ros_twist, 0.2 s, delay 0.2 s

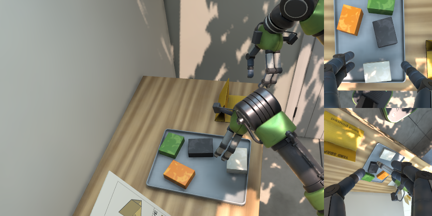R 539 0 233, -6 36 -93, -91 37 20, 52, tips 0 -34 145, 12 34 147, -12 35 147. L 528 156 99, 29 23 -93, 41 -91 -9, 93, tips 0 56 145, 12 -55 147, -12 -55 146. Base. Camera 219 551 774, 59 -38 -71, -67 -73 -16

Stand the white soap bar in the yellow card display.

right_twist: {linear: {x: 0.000, y: 0.000, z: 0.000}, angular: {x: 0.00, y: 0.00, z: 0.00}}
right_gripper: {position: 0.052}
right_thumb: {thumb_x: 0.000, thumb_y: 0.000, thumb_z: 0.000}
right_index: {index_x: 0.000, index_y: 0.000, index_z: 0.000}
right_middle: {middle_x: 0.000, middle_y: 0.000, middle_z: 0.000}
left_twist: {linear: {x: -0.009, y: -0.003, z: -0.002}, angular: {x: -0.02, y: 0.07, z: 0.02}}
left_gripper: {position: 0.093}
left_thumb: {thumb_x: 0.000, thumb_y: 0.000, thumb_z: 0.000}
left_index: {index_x: 0.000, index_y: 0.000, index_z: 0.000}
left_middle: {middle_x: 0.000, middle_y: 0.000, middle_z: 0.000}
cmd_vel: {linear: {x: 0.000, y: 0.000}, angular: {z: 0.00}}
